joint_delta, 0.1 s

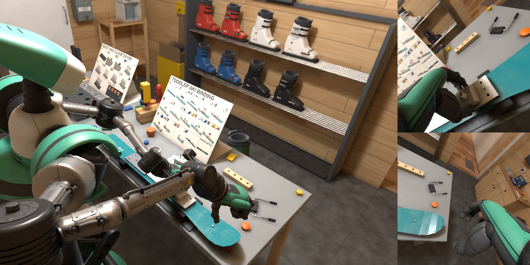R joints 67 139 -65 138 87 -44 35, 302 -478 225, 1 0 -100, 92 -38 1, 56, tips 15 11 124, 24 82 125, 6 83 125, -10 40 66, -21 39 60. L joints 76 -12 -94 91 33 -99 100, 361 -210 73, 2 0 -100, -100 1 -2, 36, tips 15 -21 124, 24 -72 125, 6 -72 125, -10 -43 56, -22 -42 50. Torso joints 253. Base. Camera -129 -750 817, 61 57 -55, 70 -71 5

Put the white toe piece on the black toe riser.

Rt500500500i500499500m500500500r500501500l500500500 L500500499500499501500489t501496500i500501500m500501500r500500500l501500500 B500500500
